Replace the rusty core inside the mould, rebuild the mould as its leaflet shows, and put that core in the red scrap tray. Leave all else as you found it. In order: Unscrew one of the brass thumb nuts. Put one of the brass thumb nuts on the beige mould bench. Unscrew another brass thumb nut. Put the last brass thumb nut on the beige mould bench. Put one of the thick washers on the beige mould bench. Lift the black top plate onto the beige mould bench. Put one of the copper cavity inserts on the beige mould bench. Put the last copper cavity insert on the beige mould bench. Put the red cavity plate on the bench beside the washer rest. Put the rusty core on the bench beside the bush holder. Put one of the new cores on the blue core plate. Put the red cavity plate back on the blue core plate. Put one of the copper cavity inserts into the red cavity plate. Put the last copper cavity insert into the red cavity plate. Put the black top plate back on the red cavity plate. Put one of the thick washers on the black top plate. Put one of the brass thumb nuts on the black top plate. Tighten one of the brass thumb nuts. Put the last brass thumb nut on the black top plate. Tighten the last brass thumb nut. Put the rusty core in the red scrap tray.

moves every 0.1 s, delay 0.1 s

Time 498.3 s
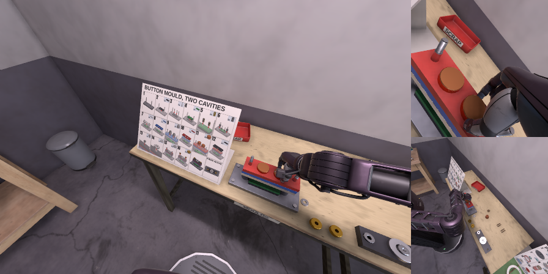C546 R561612318500600500516500599022t512515604i512562605m505538553r492535547l482535542e607547253

R499502500
R498503500
R499499500t503515497r499501500
hold
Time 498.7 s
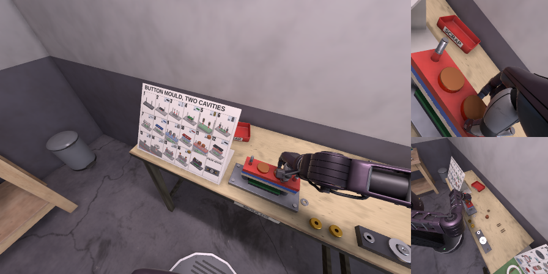C546 R561612319500600501516499599022t511515604i512562605m505538553r492536547l482535542e607548253

hold
hold
hold
hold
R498500500
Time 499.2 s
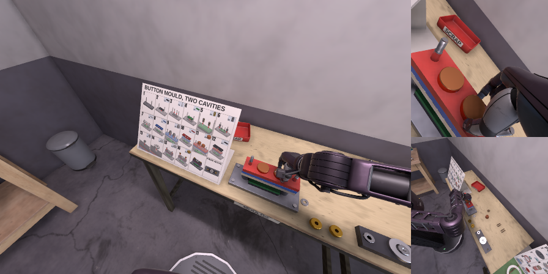C546 R561612319500600500515500599022t513515604i512561605m505538553r491536547l482535542e607547253

R498501499
hold
hold
Rt500515497i503485496
hold
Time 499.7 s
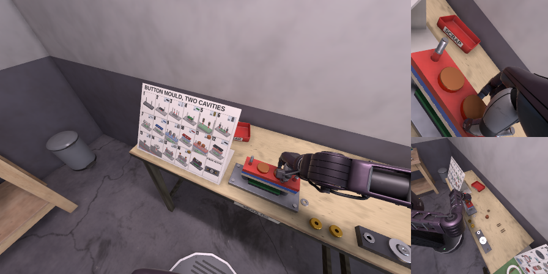C546 R561612318500600500515500599022t513515604i512562605m505538553r491536547l482535542e607547253

hold
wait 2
Rt501508499i501492499
Rt501500500i500499500
Rt500498500i500502500
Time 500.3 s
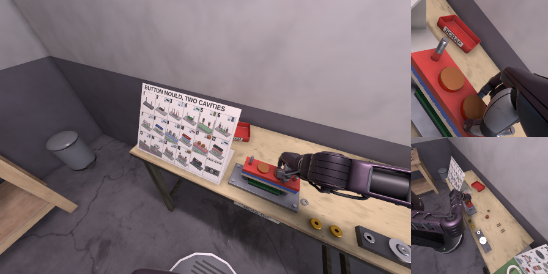C546 R561612318500600500516500599023t512515604i513562605m505538553r491536547l482535542e607547253

Rt500496500i500504500
Rt500492500i500509500m500499502r500500501l500500501
Ri500510500m500500505r501497503l500498504
Rt501496500i500509500m500500505r500499504l500499503
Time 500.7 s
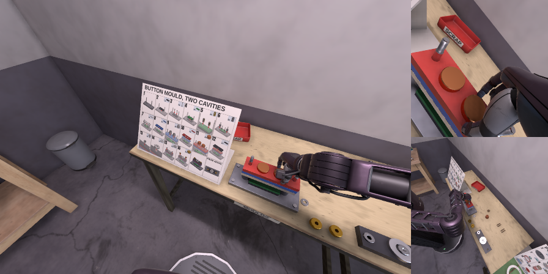C546 R561612318500600500515500599031t512509604i512568605m505537554r491536548l481535543e607547253

Rt501500500m500500505r500498504l501499505
Ri500499500m500499504r500500505
Rl501499503
Rm500500502r500500502
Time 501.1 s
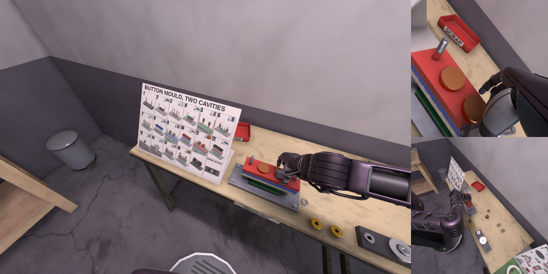C546 R561612318500600500515500599035t512507604i512573605m505536561r492534553l482533549e607548253

Rr500500501l500500501
Rr500500501
R499498500
R499494500
R499489500
R499483499
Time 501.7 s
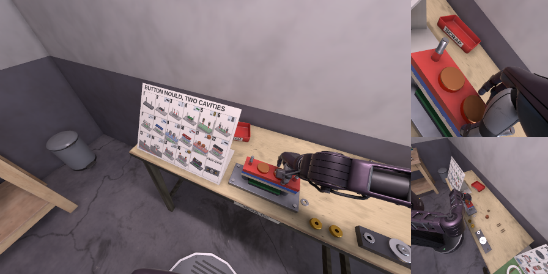C546 R561612318500600500515500599035t513507604i512572605m505537562r492534555l482533550e607547252

R500477499t500497500i500502500
R506473496500501500500
R512472493500503500500t500495500i500505500
R520477488500505500500t500496500
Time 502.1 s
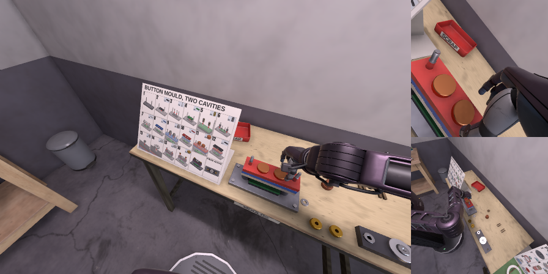C546 R562604318500600500516500599037t513505604i512574605m505537562r492534555l482533550e607543250

R525484485500505500500t500495500i500505500
R525492484500505500500i500503500
R522496485500504499500t500497500i500503500
R516497489500503499500
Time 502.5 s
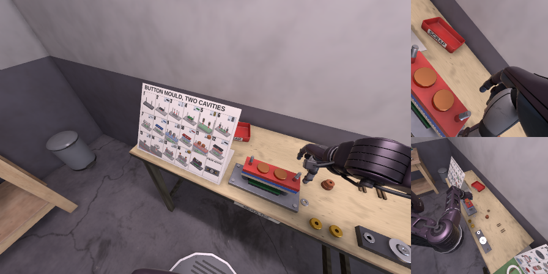C546 R571597313499600501522500598046t512500604i512579605m505537562r492534555l482533550e611541239

R512497492
R506499496499501500500
hold
R500500500
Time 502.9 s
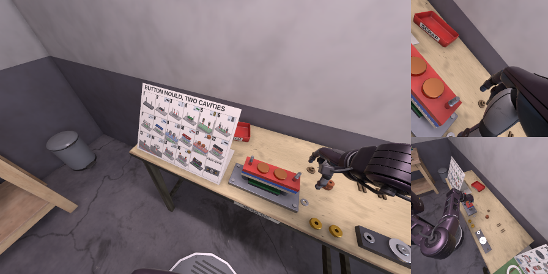C546 R577596309500600501525499597048t512498604i512581605m505537562r492534555l482533550e612542233

hold
hold
Rm500500501
Rt500498500i502502500m499501510r500499504l500499501
Rt500495500i503505500m498512529r499500520l501497511
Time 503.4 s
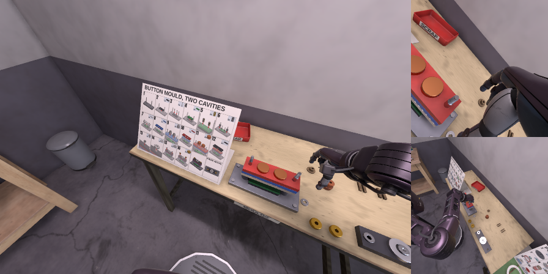C546 R577596309500600500525500597048t512498604i512581605m505537563r492534556l482533550e612542233

Rt500493499i504507499m498531538r498520541l499508532
Rt500494499i504505499m499548530r498550540l495536539
Rm500535514r499550523l493553523
Rm500522501r500531505
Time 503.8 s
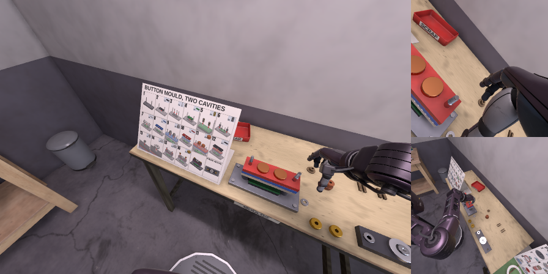C546 R577596309500600500525500597079t512490604i517588604m503575606r490566602l479553591e612542233

Rm500510499r500513499l500519495
Rr500507499l500509495
R501500498m500502500e500497496
R506500495500501500500
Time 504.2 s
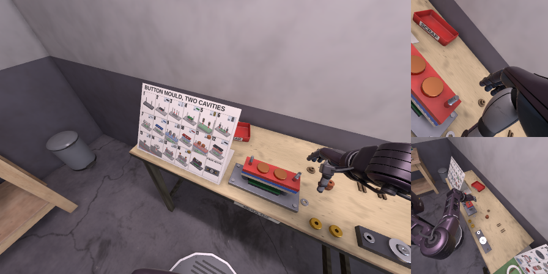C546 R577596309500600500525500597081t512490603i518589604m503589606r490588602l477584588e612542233

R513499491500502500500t500501500m500499500l499503498
R519500488500502500500
R526501484500503500500i500499501m500498500r500499500l500502499
R532503481500503500500m500499500
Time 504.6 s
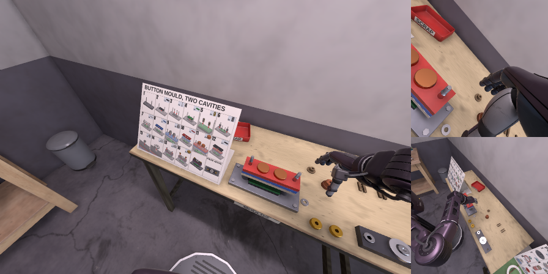C546 R583596306500600500527500596081t512491603i518589604m503589606r490589602l477585587e613542228

R538506477500504500500t500501501i500497501m500498500r500498500l500501500
R542509474500504499500
R545511471500505499500t500502501i500499500m500498500r500498500l500499501
R545512470500505500500
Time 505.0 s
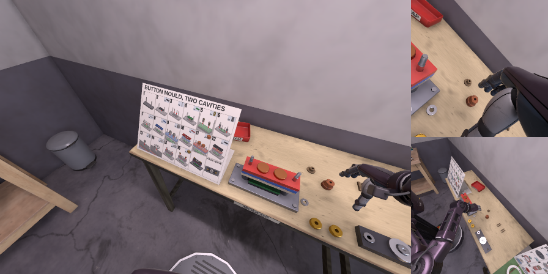C546 R598599297500600500532500595081t512492604i518585606m503587605r490587602l477586587e613548213

R545514471500505500500t500504501i500502499m500500499r500498500l500498501
R545516472500505500500t500509502i500501500m500499500
R544518472500505499500t500502501i500504499r500498500
R542520472500505499500t500505501i500501500m500498501
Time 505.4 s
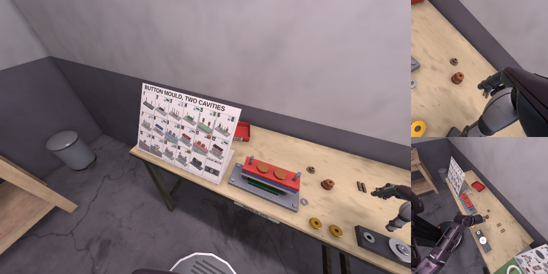C546 R615605286499600501538500593074t512498605i518582606m503586605r490585602l477583589e611555197

R540524471500504499500t500498499i500503499m500499500
R538530472t500505501i500499500m500498500
R532534475500501500500t500510501i500496501m500497500
R525536481t500513501i500495501m500496500
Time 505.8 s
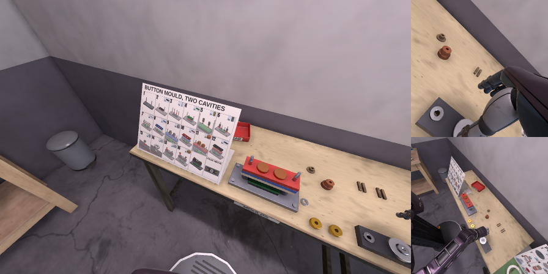C546 R631615275500600501542499591070t512500606i518582607m503583605r490584602l477582589e607559189

R516535487
R508533494t500488498i500504499m500502500
R503528497i500504499
R500521500i500507498
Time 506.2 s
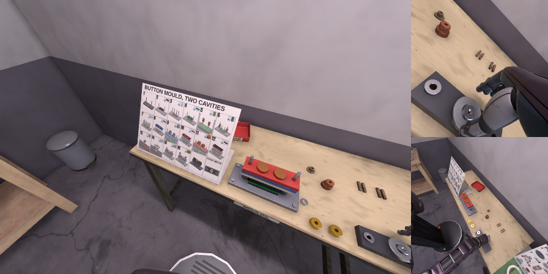C546 R637628270499600501542500591064t512503606i518577607m503582606r490584602l477583589e607560188

R499513501t500495499i500504499
R499506501i500503499
R499502500i500503499
hold
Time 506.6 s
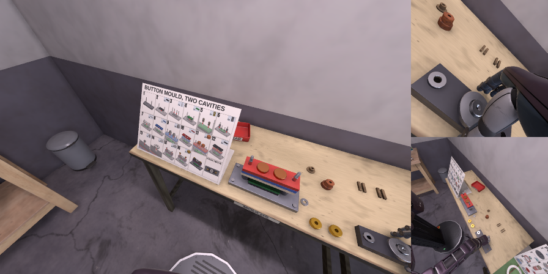C546 R637633270500600501542499591073t512495605i517578607m503583606r490584602l477583589e608560191

Ri500503499
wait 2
R500502502t500498500i500508498m500502500r500502500l499503499
R501504502l499502499
R501506502r500501500
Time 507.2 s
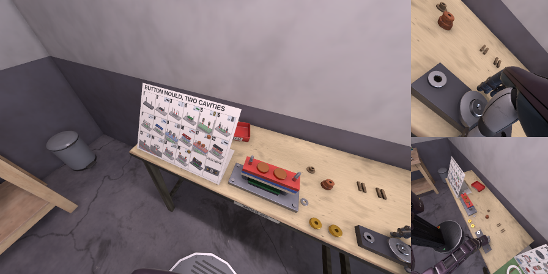C546 R637634270500600501542499591076t512494605i517580607m503584606r490585602l477584588e608560191

R500506502t500501500r500499500
R499507501t500508502i500501500m500498500
R499507501t500501500i500500499m500499500l500499500
R499507500t500509501i500499500m500498500
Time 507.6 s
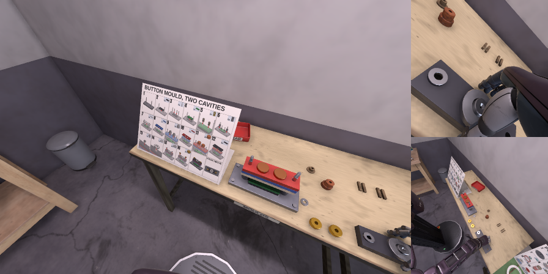C546 R637636270500600501542499591074t512497605i517583606m503584606r490585602l476585588e609560193

R499506500t501520501i500492502m500495500
Rt500496499i500501500m500500499
R499501501m500502500
Rt500487498
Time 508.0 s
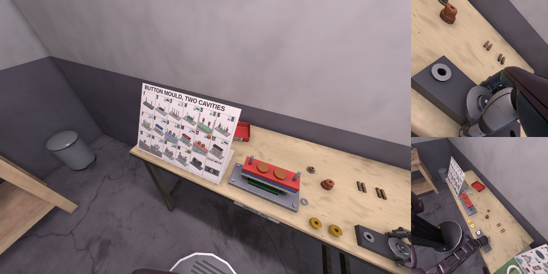C546 R638638270500600501542499591066t513502606i517580607m503582605r490585602l476584588e609560194

Rt500500499i500502498m500495500r500496500l501487504
Ri500502499m500495500l501484504
Ri501502499m500495500r500496500l501487503
Rt500504500i501503498m500495500r500495500l500492501
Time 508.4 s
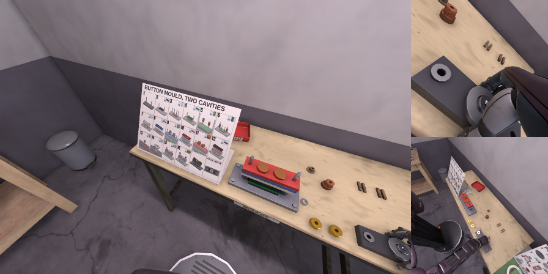C546 R638638271500600501542499591068t513499605i517579607m503579605r490581602l477570591e609560194

Rt500504500i500504498m500495500l500499500
Rt500505500i500504498m500495500r500495500
Rt500504500i500508498m500495500r500495500
Rt500504500m500495500r500495500
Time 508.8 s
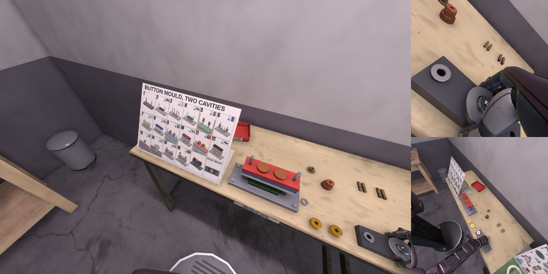C546 R638638271500600501542499591060t513504605i517579607m503573605r490575602l477569592e609560194

Rt500504500m500500499r500495500
Rt500508500i500499500m500498499r500502500l500507500
Rt501524497i500488502m500493499
Rt503538491i499480503m500488498r500501500
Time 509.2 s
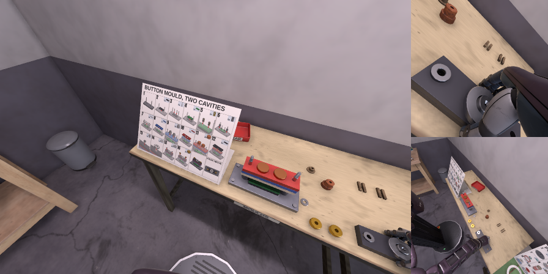C546 R638638270500600501542499591060t513506605i518584606m503573605r490574602l477574592e609560194

Rt503540489i499481502m500486498r500494500
Rt503539487i500484500m501479496l500497501
Ri500482499r500493500
hold
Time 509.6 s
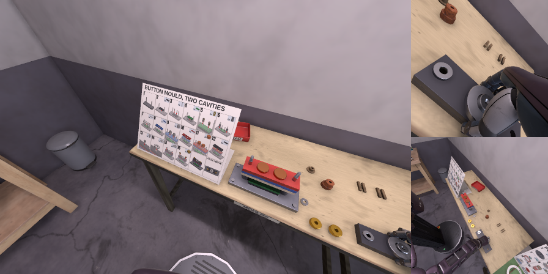C546 R638638270500600501542499591052t513510605i517575607m503574605r490574602l477574592e609560194

Ri500485499r500493499
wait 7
R499497502
R499494502t502540487r501492500
R499490502
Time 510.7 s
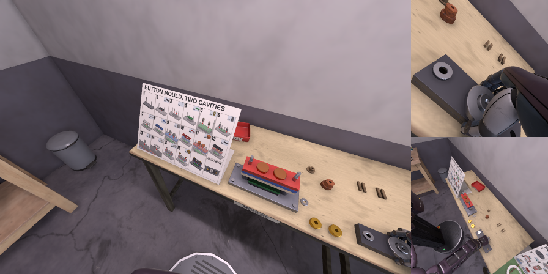C546 R637638271500600500542500591052t513510605i517574607m503574605r489574602l477573592e609560194

R499486501
R498482501
R498478501t500540487i500485500r500493500
R497475502
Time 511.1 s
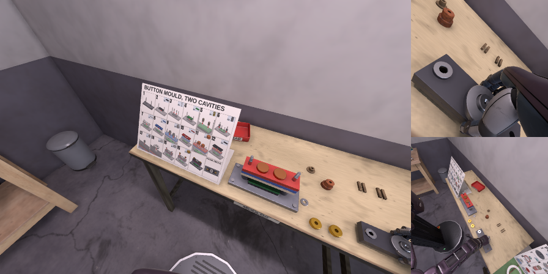C546 R637635271500600501542500591052t514510605i517575607m503574605r490573602l477573592e608560192

R495473503
R491472505
R488471507
R485469510t499540487
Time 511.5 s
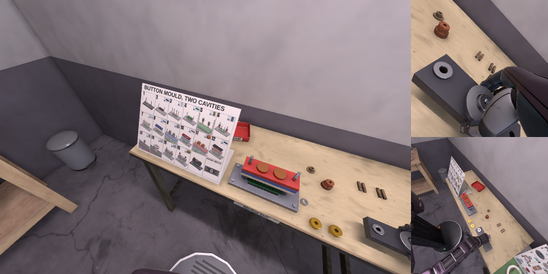C546 R636626272500600501542500591052t514510605i517575607m503574605r490573602l477573592e607559189

R482468512
R478468514
R475469517
R473472518
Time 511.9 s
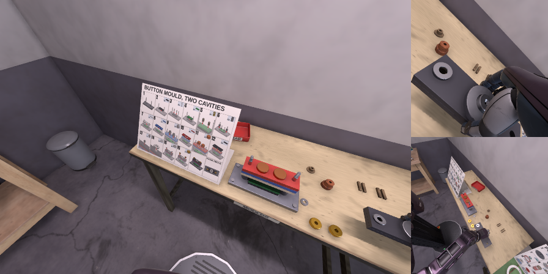C546 R630614276500600501542499591052t513510605i517574607m503574605r489574602l477573592e607559189

R472474519
R471477519
R470479519
R469481520
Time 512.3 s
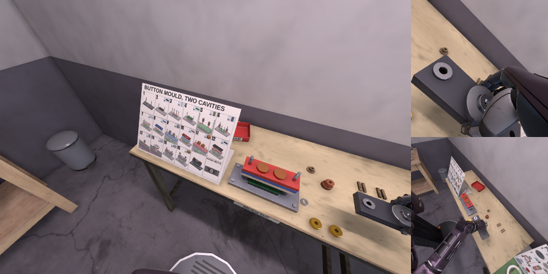C546 R620605283500600501542499591052t513510605i517574607m503574605r489574602l477573592e609557194

R467482522
R466486523
R466490522e505488529
R466492521
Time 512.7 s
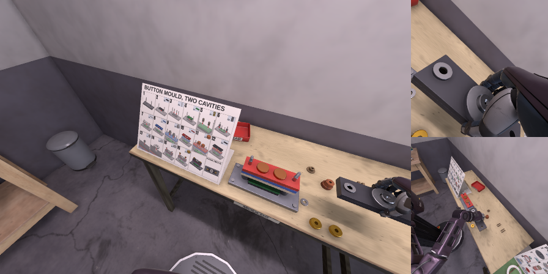C546 R608599291500600501542500591052t513510605i517574607m503574605r489574602l477573592e612554203

R466492520
R464494520
R464495521
R463496520
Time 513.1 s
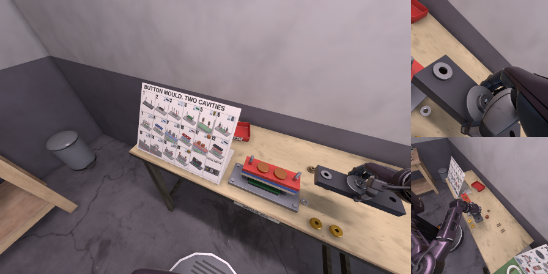C546 R596597299500600501542499591052t513510605i517574607m503574605r489574602l477573592e614549215

R464496519t499539487r501493499
R464497519
R464497519e491483541
R463498519e487475542
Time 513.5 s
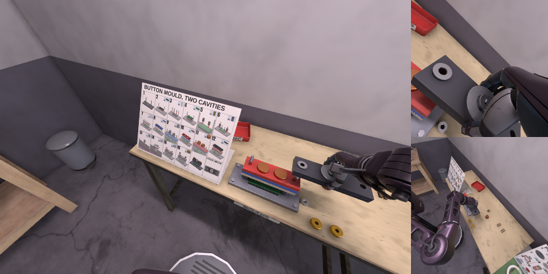C546 R583596307500600501542500591052t512510604i517574607m504574605r490574602l477573592e613546230

R465497518e484471540
R467498517e482475537
R470498515
R473499513t502539487e482485529
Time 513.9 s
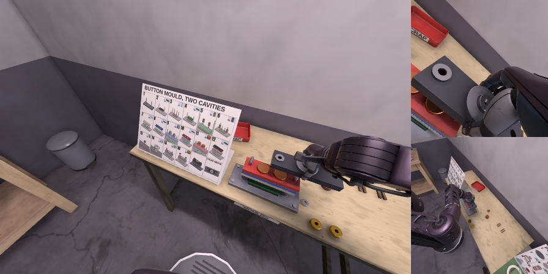C546 R570597314500600501542500591052t511510604i518574607m504574605r490574602l477573592e608537246

R475499511e482484525
R478498509
R480498507
R483499506
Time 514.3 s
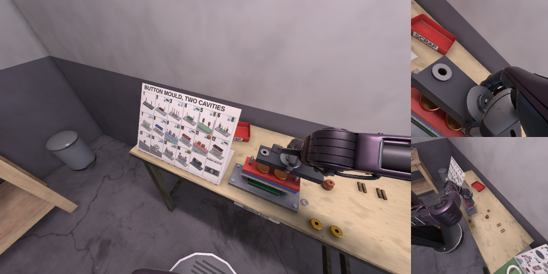C546 R560597319500600501542500591052t511510604i518574607m504574605r490574602l477573592e601532257

R486500505
R489500504e492495510
R492499502
Re495494503
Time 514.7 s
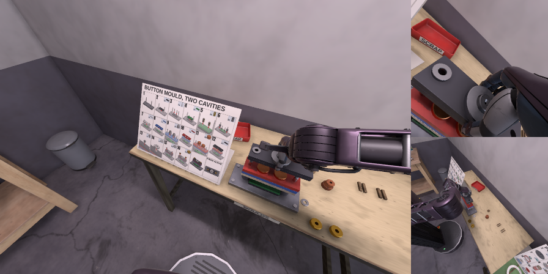C546 R555598321500600500542500591052t511510604i518574607m504574605r490574602l477573592e597531262

R497498499
Rt503540487
hold
hold
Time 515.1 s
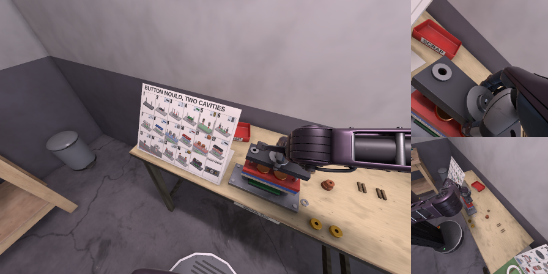C546 R554599321500600501542500591052t512510605i518574607m504574605r490574602l477573592e596530263

hold
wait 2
R498498498
hold
hold
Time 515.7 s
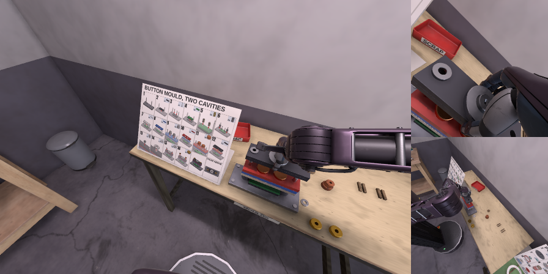C546 R554599321500600501542500591052t513510605i518574607m504574605r490574602l477573592e596530263

hold
R500498499
hold
R500499498500499501500
R499499498
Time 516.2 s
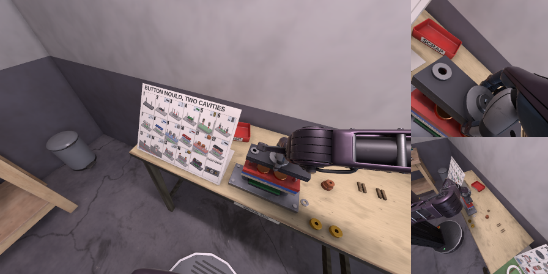C546 R555599321500600501542500591052t513510605i518574607m504574605r490574602l477573592e597530262

R500499498500499501500
R500499498500499501500
hold
hold
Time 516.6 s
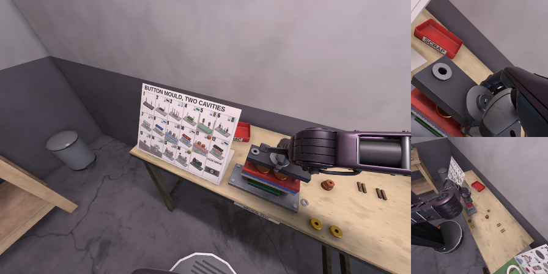C546 R555599320498600500541501591052t513510605i518574607m504574605r490574602l477573592e598531261

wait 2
R499499499
hold
R499500499
R498500500
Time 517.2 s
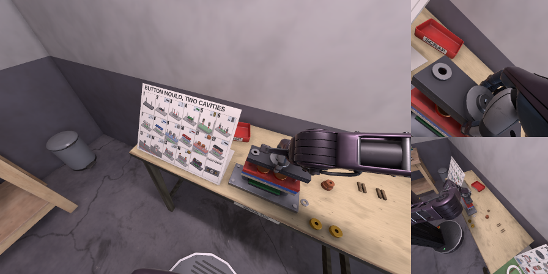C546 R555600320498600500540501591052t513510605i518574607m504574605r490574602l477573592e598531261

R498500500
R498500500
R499500500
R499501500
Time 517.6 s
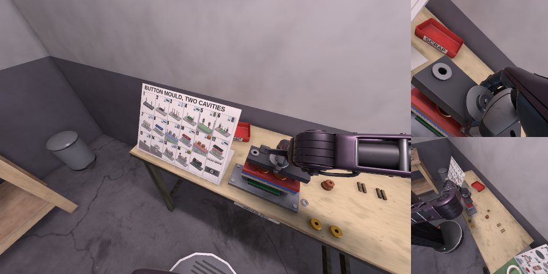C546 R555601321498600500540501591052t513510605i518574607m504574605r490574602l477573592e598532261

R499501499
R499501499
R498500499
R498500499
